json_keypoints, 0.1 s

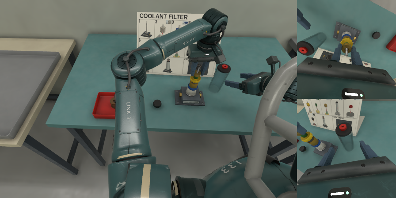R 533 -129 987, 71 43 -56, 52 -85 1, 80. L 527 41 1023, 0 0 -100, -13 99 0, 29. Base. Camera 34 207 1483, 60 4 -80, 6 -100 0
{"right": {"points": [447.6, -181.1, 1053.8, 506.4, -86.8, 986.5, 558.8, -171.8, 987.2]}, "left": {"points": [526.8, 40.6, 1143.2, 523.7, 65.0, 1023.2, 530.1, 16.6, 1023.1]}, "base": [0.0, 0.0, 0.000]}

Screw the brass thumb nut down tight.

{"right": {"points": [447.5, -181.0, 1053.9, 506.3, -86.7, 986.5, 558.7, -171.6, 987.3]}, "left": {"points": [526.7, 40.9, 1144.2, 533.4, 58.8, 1024.2, 520.4, 23.2, 1024.2]}, "base": [-0.1, 0.1, 0.000]}
